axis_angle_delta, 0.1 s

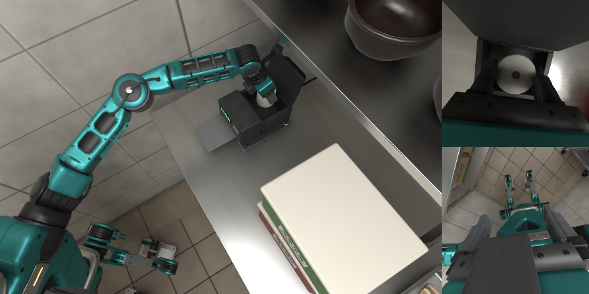R 283 22 381, 0 0 -100, 0 -100 0, 94. L 478 703 125, 25 25 -93, 71 -71 0, 59. Camera 524 175 860, -17 38 -91, 96 25 -8

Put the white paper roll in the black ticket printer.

right position: 0.0 0.0 0.0
left position: -0.2 0.0 -1.9; rotation: 0.11 -0.87 0.48 0.1; gripper: 4.9
